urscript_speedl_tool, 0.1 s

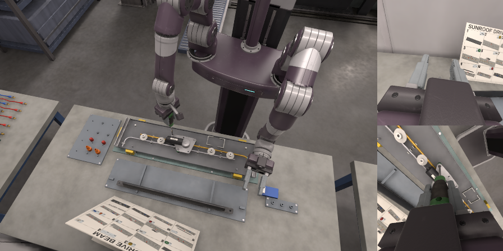R -102 799 497, 0 100 2, 67 -1 74, 31. L 212 796 190, -38 7 -92, -93 0 38, 45. Base. Camera 1015, -2 87 50, 100 2 0

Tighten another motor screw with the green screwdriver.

speedl(in_tool([0.005, -0.001, -0.019, -0.01, 0.00, -0.29]), a=5) # right
rq_move(255) # right
speedl(in_tool([0.000, 0.000, 0.000, 0.00, 0.00, 0.00]), a=5) # left
rq_move(133) # left
set_base([0.000, 0.000, 0.00])
